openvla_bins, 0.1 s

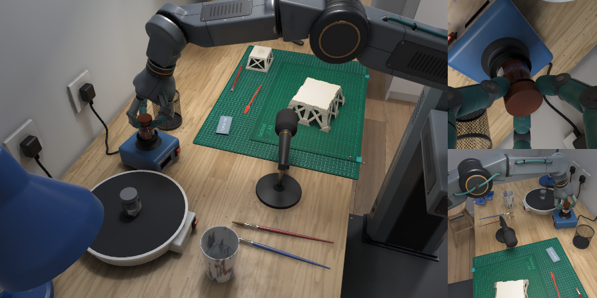R -190 -72 898, -35 64 68, -92 -37 -12, 30, tips 0 -22 146, 20 11 147, -21 11 147. Camera 698, -1 -73 -68

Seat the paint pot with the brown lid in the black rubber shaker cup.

128 128 128 128 128 128 27 128 128 128 128 128 128 128 128 128
